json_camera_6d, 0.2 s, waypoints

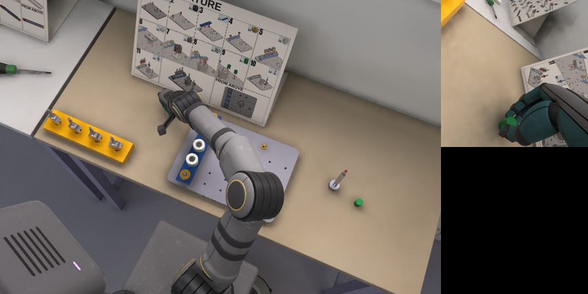R -142 -102 1233, -1 37 93, -53 -79 31, 10, tips 13 28 105, 17 51 105, 3 50 105. Base. Camera 1126, 1 -38 -93
{"arm": {"position": [-0.142, -0.102, 1.233], "rotation": [-0.851, 0.485, -0.202, -0.525, -0.792, 0.311], "gripper": 0.010, "thumb": [0.013, 0.028, 0.105], "index": [0.017, 0.051, 0.105], "middle": [0.003, 0.050, 0.105]}, "base": [0.000, 0.000, 0.000]}

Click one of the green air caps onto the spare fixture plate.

{"arm": {"position": [-0.142, -0.102, 1.233], "rotation": [-0.846, 0.490, -0.210, -0.533, -0.785, 0.317], "gripper": 0.000, "thumb": [0.014, 0.046, 0.099], "index": [0.017, 0.044, 0.103], "middle": [0.003, 0.047, 0.104]}, "base": [0.000, -0.001, 0.000]}
